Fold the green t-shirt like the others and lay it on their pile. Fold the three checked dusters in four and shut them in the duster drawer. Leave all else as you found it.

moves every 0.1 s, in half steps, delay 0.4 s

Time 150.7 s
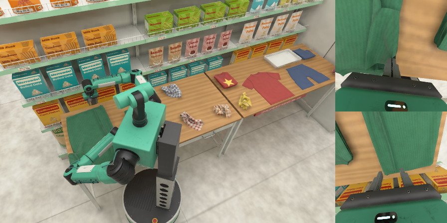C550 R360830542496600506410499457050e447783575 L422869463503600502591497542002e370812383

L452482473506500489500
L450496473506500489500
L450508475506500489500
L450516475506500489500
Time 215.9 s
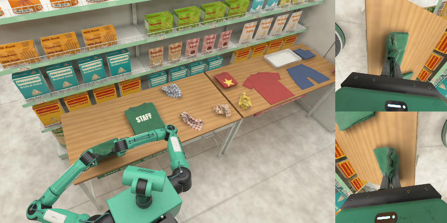C550 R420840444471588537538546420008e514818466 L384840427490588546463454580008e332821334

R502466498e500466498 L502464498e502466498
R502474498e502468498 L504472497e502468498
hold
R502496500 L502498500
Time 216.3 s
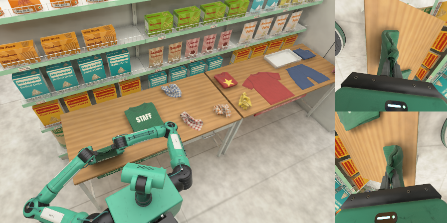C550 R420831444471588537538546420008e514810466 L384831427490588546463454580008e332812334

hold
hold
hold
hold
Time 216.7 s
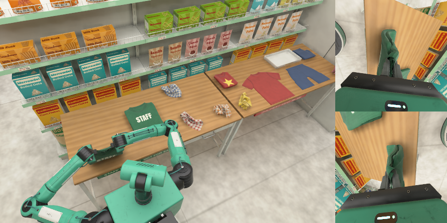C550 R420827444471588537538546420008e514803466 L384827427490588546463454580008e332806334

hold
hold
hold
hold
